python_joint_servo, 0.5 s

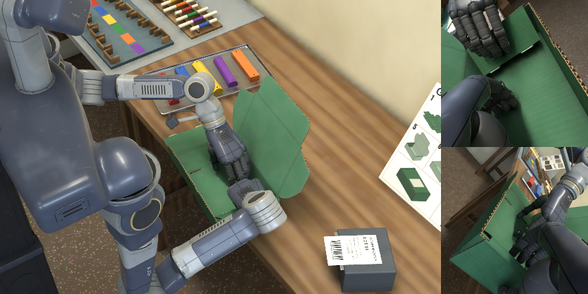R joints -10 3 21 109 48 -98 -87, 391 -114 45, 27 15 -95, 9 98 18, 40, tips 15 19 125, 21 74 125, 4 73 125, -13 74 122, -28 75 109. L joints 40 45 -80 89 71 -70 -49, 428 36 17, 1 0 -100, -4 100 0, 59, tips 15 -9 124, 20 -81 125, 4 -83 125, -12 -85 122, -27 -87 109. Torso joints 595. Base. Camera -173 -942 1259, 37 61 -70, 84 -55 -3
right.servo_j([-0.176, 0.050, 0.370, 1.907, 0.836, -1.706, -1.513])
right.gripper.move(0.040)
right.move_thumb(0.015, 0.019, 0.125)
right.move_index(0.021, 0.074, 0.125)
right.move_middle(0.004, 0.073, 0.125)
right.move_ring(-0.013, 0.074, 0.122)
right.move_little(-0.028, 0.075, 0.109)
left.servo_j([0.697, 0.779, -1.400, 1.545, 1.241, -1.225, -0.860])
left.gripper.move(0.059)
left.move_thumb(0.015, -0.009, 0.124)
left.move_index(0.020, -0.081, 0.125)
left.move_middle(0.004, -0.083, 0.125)
left.move_ring(-0.012, -0.085, 0.122)
left.move_little(-0.027, -0.087, 0.109)
torso.move(0.595)
base.move(0.000, 0.000, 0.000)

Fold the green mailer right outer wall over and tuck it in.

right.servo_j([-0.171, 0.070, 0.371, 1.894, 0.798, -1.737, -1.509])
right.gripper.move(0.009)
right.move_thumb(0.017, 0.040, 0.120)
right.move_index(0.020, 0.061, 0.123)
right.move_middle(0.004, 0.067, 0.124)
right.move_ring(-0.013, 0.067, 0.122)
right.move_little(-0.027, 0.069, 0.109)
left.servo_j([0.707, 0.758, -1.412, 1.520, 1.241, -1.210, -0.896])
left.gripper.move(0.058)
left.move_thumb(0.015, -0.010, 0.125)
left.move_index(0.021, -0.083, 0.125)
left.move_middle(0.004, -0.084, 0.125)
left.move_ring(-0.012, -0.084, 0.122)
left.move_little(-0.028, -0.086, 0.109)
torso.move(0.593)
